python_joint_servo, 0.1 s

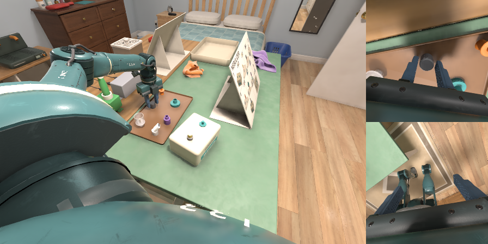R joints 90 48 -57 130 -67 115 -93, 303 -179 317, 0 0 -100, 0 -100 0, 110. L joints 73 69 -95 56 -83 70 -108, 438 600 30, -1 0 -100, 100 -7 -1, 37. Torso joints 406. Base. Head 44 45. Camera 88 56 536, 51 49 -71, 69 -72 0
right.servo_j([1.566, 0.830, -0.987, 2.263, -1.177, 2.008, -1.621])
right.gripper.move(0.110)
left.servo_j([1.276, 1.209, -1.659, 0.978, -1.454, 1.223, -1.891])
left.gripper.move(0.037)
torso.move(0.406)
base.move(0.000, 0.000, 0.000)
head.move(0.765, 0.792)

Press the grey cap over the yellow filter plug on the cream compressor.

left.gripper.move(0.000)
